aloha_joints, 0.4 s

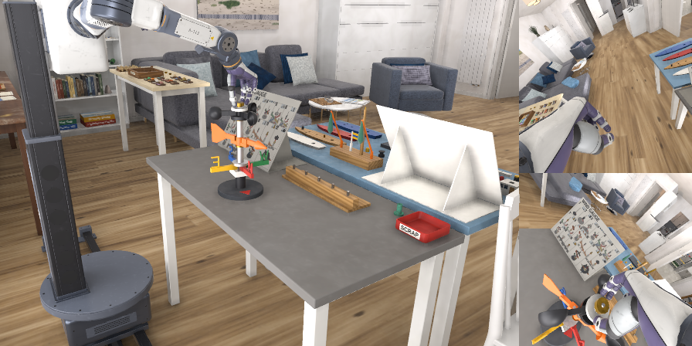R joints 39 100 -56 108 106 -37 -23, 441 -470 315, -1 -1 -100, 90 43 -1, 37, tips 15 21 124, 23 73 125, 7 73 125, -10 40 64, -21 39 59. L joints 49 102 -26 128 85 -75 57, 419 402 513, 5 -13 -99, -94 -35 0, 0, tips 15 -38 125, 16 -56 126, 6 -44 74, -10 -40 66, -22 -39 59. Torso joints 809. Base. Camera -224 -1683 598, 49 80 -36, 85 -52 0
[0.855, 1.772, -0.453, 2.235, 1.490, -1.315, 0.990, 0.00, 0.015, -0.038, 0.125, 0.016, -0.056, 0.126, 0.006, -0.044, 0.074, -0.010, -0.040, 0.066, -0.022, -0.039, 0.059, 0.688, 1.744, -0.984, 1.892, 1.856, -0.651, -0.409, 0.39, 0.015, 0.021, 0.124, 0.023, 0.073, 0.125, 0.007, 0.073, 0.125, -0.010, 0.040, 0.064, -0.021, 0.039, 0.059, 0.809, 0.000, 0.000, 0.000]

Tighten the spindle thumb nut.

[0.857, 1.778, -0.457, 2.236, 1.493, -1.309, 0.988, 0.00, 0.014, -0.039, 0.124, 0.016, -0.056, 0.126, 0.006, -0.044, 0.075, -0.010, -0.041, 0.066, -0.021, -0.039, 0.059, 0.741, 1.682, -0.993, 1.777, 2.092, -0.822, -0.860, 0.39, 0.015, 0.020, 0.124, 0.023, 0.073, 0.125, 0.006, 0.073, 0.125, -0.010, 0.040, 0.066, -0.021, 0.039, 0.059, 0.809, 0.000, 0.000, 0.000]
